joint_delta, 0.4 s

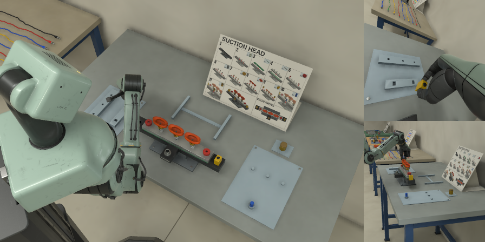R joints -61 18 103 14 -86 -20, 303 540 121, 0 0 -100, 10 99 0, 10, tips 20 35 148, 22 76 150, 8 54 76, -14 51 68. Torso joints 730. Base. Camera 104 -464 1326, 24 54 -81, 89 -45 -4

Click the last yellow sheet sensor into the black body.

R476459575385486664490t503524492i503476491m500500500r500500500 B500500500
